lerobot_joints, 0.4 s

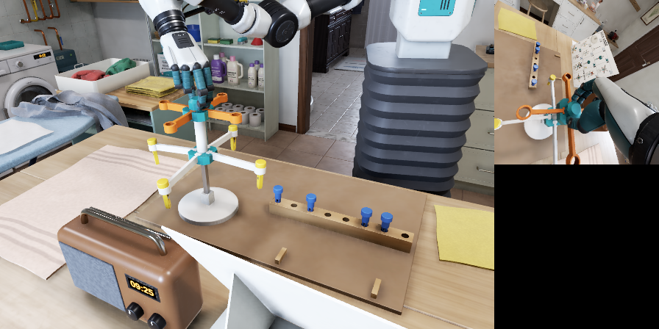R joints 60 44 53 59 -104 -61, 526 -530 294, 0 0 -100, 70 71 -1, 36, tips 15 20 125, 24 71 125, 6 71 126, -10 40 66, -21 39 60. Torso joints 463. Base. Camera 1229 -238 553, -84 -23 -49, -24 97 -4
{"j1.pos": 60.5, "j2.pos": 44.1, "j3.pos": 52.8, "j4.pos": 59.1, "j5.pos": -103.8, "j6.pos": -60.6, "grip.pos": 37, "thumb_x.pos": 15.3, "thumb_y.pos": 20.1, "thumb_z.pos": 124.5, "index_x.pos": 23.6, "index_y.pos": 71.0, "index_z.pos": 125.4, "middle_x.pos": 5.9, "middle_y.pos": 71.0, "middle_z.pos": 125.5, "ring_x.pos": -9.7, "ring_y.pos": 40.3, "ring_z.pos": 65.8, "little_x.pos": -21.1, "little_y.pos": 38.7, "little_z.pos": 59.8, "t1.pos": 463.2, "forward.pos": 0.0, "left.pos": 0.0, "turn_left.pos": 0.0}

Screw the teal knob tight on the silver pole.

{"j1.pos": 58.2, "j2.pos": 45.0, "j3.pos": 55.8, "j4.pos": 60.2, "j5.pos": -102.4, "j6.pos": -56.7, "grip.pos": 32, "thumb_x.pos": 15.3, "thumb_y.pos": 19.1, "thumb_z.pos": 124.5, "index_x.pos": 23.6, "index_y.pos": 63.5, "index_z.pos": 125.5, "middle_x.pos": 5.9, "middle_y.pos": 68.9, "middle_z.pos": 124.7, "ring_x.pos": -9.7, "ring_y.pos": 40.2, "ring_z.pos": 64.9, "little_x.pos": -20.9, "little_y.pos": 38.7, "little_z.pos": 59.9, "t1.pos": 463.2, "forward.pos": 0.0, "left.pos": -0.1, "turn_left.pos": 0.0}
